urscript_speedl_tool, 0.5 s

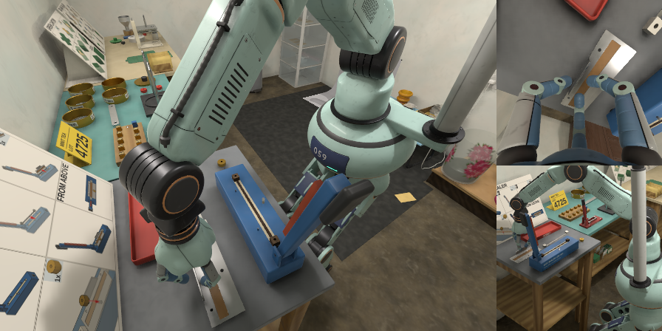R -106 454 202, -1 100 0, 91 0 42, 27, tips 0 -22 147, 19 11 146, -19 11 146. Base. Camera 498, -1 67 74, 100 2 0

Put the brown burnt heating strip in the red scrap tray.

speedl(in_tool([0.017, 0.013, -0.085, 0.00, 0.00, 0.26]), a=5)
rq_move(206)
set_thumb([0.000, 0.000, 0.000])
set_index([0.000, 0.000, 0.000])
set_middle([0.000, 0.000, 0.000])
set_base([0.000, 0.000, 0.000])
